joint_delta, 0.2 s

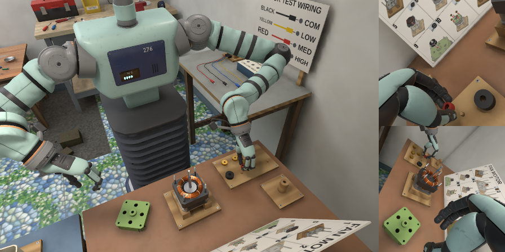R joints 32 67 -8 121 119 -94 13, 423 -250 202, 0 0 -100, 49 87 0, 30, tips 13 18 104, 20 61 105, 5 61 105. L joints 55 65 -66 125 56 -85 105, 459 198 56, 0 0 -100, -100 0 0, 9, tips 13 -28 105, 20 -49 105, 6 -50 105. Torso joints 243. Base. Camera 833 -146 664, -69 30 -66, 43 90 -5

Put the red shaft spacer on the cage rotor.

R500500500500500500500501t500500500i499500499m500501500 L525503511515543470510491t500493498i500502499m500504498 B500500500
